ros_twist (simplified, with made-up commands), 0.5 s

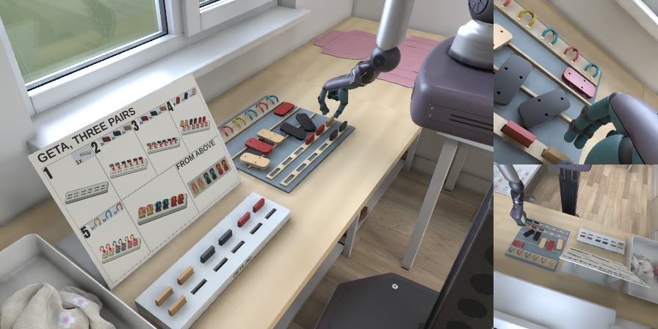R 411 -229 56, 5 0 -100, 99 -10 5, 19, tips 15 30 125, 23 64 126, 7 64 126, -10 40 66, -22 39 59. Base. Camera 58 839 703, 41 -67 -61, -85 -52 0

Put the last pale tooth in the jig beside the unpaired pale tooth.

twist: {linear: {x: -0.001, y: 0.002, z: -0.002}, angular: {x: 0.00, y: 0.00, z: 0.00}}
gripper: {position: 0.020}
thumb: {thumb_x: 0.000, thumb_y: 0.000, thumb_z: 0.000}
index: {index_x: 0.000, index_y: 0.000, index_z: 0.000}
middle: {middle_x: 0.000, middle_y: 0.000, middle_z: 0.000}
ring: {ring_x: 0.000, ring_y: 0.000, ring_z: 0.000}
little: {little_x: 0.000, little_y: 0.000, little_z: 0.000}
cmd_vel: {linear: {x: 0.000, y: 0.000}, angular: {z: 0.000}}
